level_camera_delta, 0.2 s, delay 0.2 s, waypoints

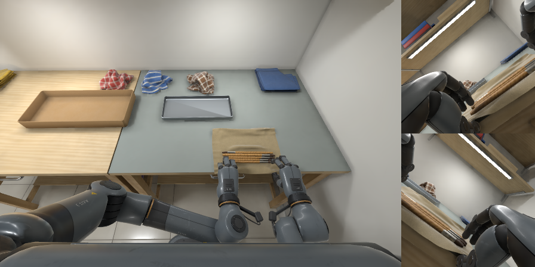R 286 608 271, 0 74 67, 0 -67 74, 28, tips 17 24 123, 26 69 125, 6 69 124, -13 40 67. L 103 608 269, 0 75 67, 0 67 -75, 28, tips 17 -24 123, 26 -69 125, 6 -69 125, -13 -41 67. Base. Head 0 54. Camera 629, 0 81 58, 100 0 0

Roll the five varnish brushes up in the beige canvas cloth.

R500496506500500500501t500500500i500500500m500499500r500500500 L500496504t500500500i500501500m500501500r500500499
